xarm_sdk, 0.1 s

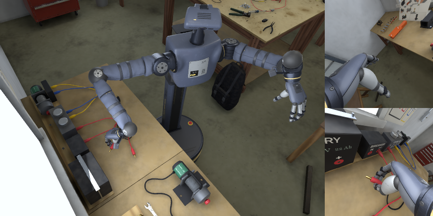R 290 -572 79, 5 -6 -100, -72 -70 0, 11, tips 15 33 124, 24 59 126, 7 60 125, -10 43 56, -22 42 51. L 586 170 461, 0 0 -100, -100 0 0, 96, tips 15 12 123, 21 -106 124, 4 -106 125, -13 -107 122, -28 -104 102. Base. Camera 962 -593 1248, -56 26 -79, 36 93 5
right.set_servo_cartesian([290.2, -572.2, 79.0, 179.8, -4.6, -45.6])
right.set_gripper_position(100)
right.move_thumb(15.3, 33.3, 124.2)
right.move_index(24.3, 58.8, 126.0)
right.move_middle(6.7, 60.4, 125.0)
right.move_ring(-10.3, 42.7, 56.1)
right.move_little(-22.0, 42.1, 50.6)
left.set_servo_cartesian([586.4, 170.1, 460.6, 180.0, 0.0, -90.0])
left.set_gripper_position(850)
left.move_thumb(15.0, 12.0, 123.1)
left.move_index(21.1, -105.6, 124.2)
left.move_middle(4.0, -106.2, 125.3)
left.move_ring(-12.6, -106.9, 121.5)
left.move_little(-28.2, -104.4, 102.2)
base.move(0.0, 0.0, 0.0)

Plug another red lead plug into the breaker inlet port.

right.set_servo_cartesian([274.9, -582.3, 77.2, 179.8, -4.6, -54.4])
right.set_gripper_position(0)
right.move_thumb(17.9, 48.4, 119.1)
right.move_index(22.4, 49.5, 122.7)
right.move_middle(6.1, 53.3, 121.9)
right.move_ring(-10.6, 42.1, 55.6)
right.move_little(-21.4, 41.7, 51.0)
left.set_servo_cartesian([586.2, 170.3, 460.6, 180.0, 0.0, -90.0])
